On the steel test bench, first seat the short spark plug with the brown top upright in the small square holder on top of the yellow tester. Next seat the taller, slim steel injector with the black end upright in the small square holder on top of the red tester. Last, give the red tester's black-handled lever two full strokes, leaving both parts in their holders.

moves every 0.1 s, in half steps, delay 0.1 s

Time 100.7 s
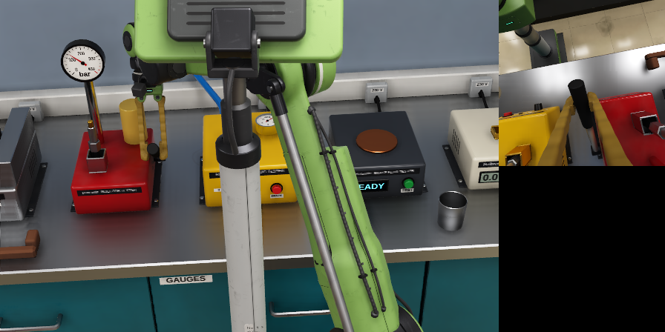C536 R438760621501595469400499495022e510653525

hold
R504498498499502497528
hold
hold
hold
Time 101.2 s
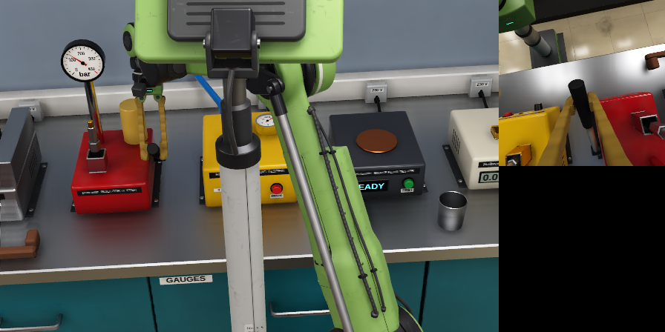C536 R439760621501595469400499495032e510653525

hold
hold
hold
hold
R499494497500500500508
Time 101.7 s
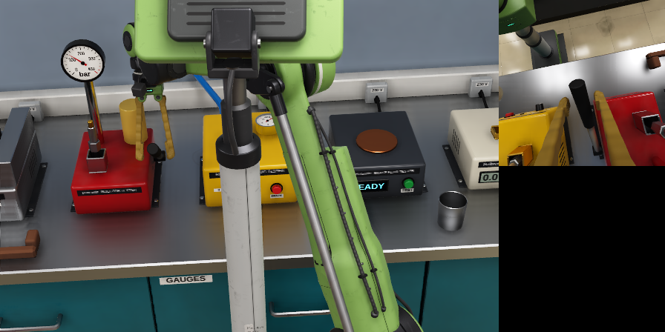C536 R439760621501595469400500496051e510653525

R500476493
R498454487500500500523
R501424479
R501404475502500501529
R501396472
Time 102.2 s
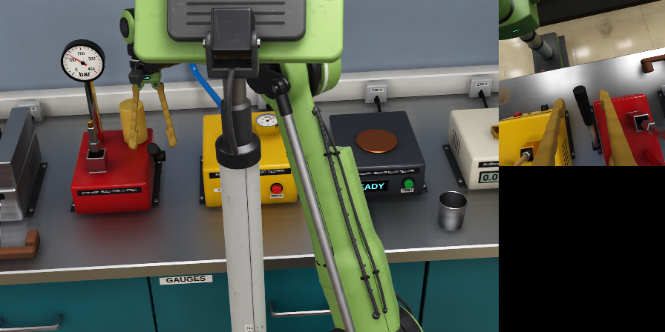C536 R439745618501595469400500496078e513649519

R500400474500500500518
R501420479
R501442484
R499470490
R499488494
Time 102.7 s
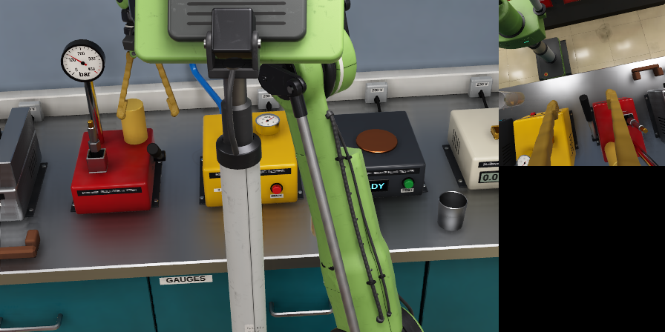C536 R439727614501595470400500496096e516646513

hold
hold
hold
hold
hold
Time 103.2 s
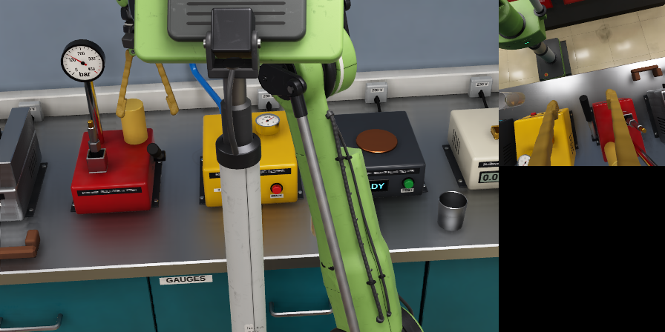C536 R439727614501595469400500496096e516646513

hold
hold
hold
hold
hold
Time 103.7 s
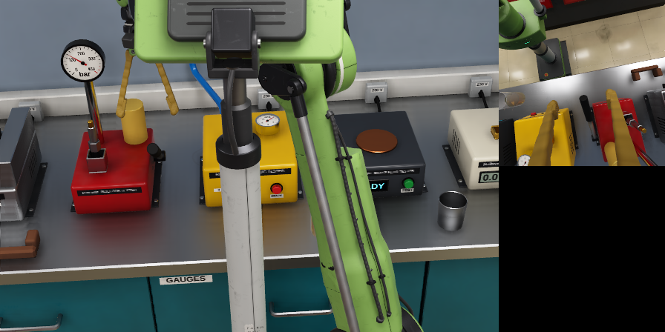C536 R439727614501595469400500496096e516646513

hold
hold
hold
hold
hold
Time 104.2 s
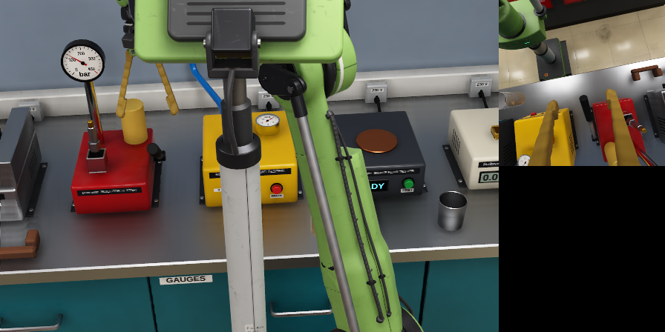C536 R439727614501595469400500496096e516646513

done
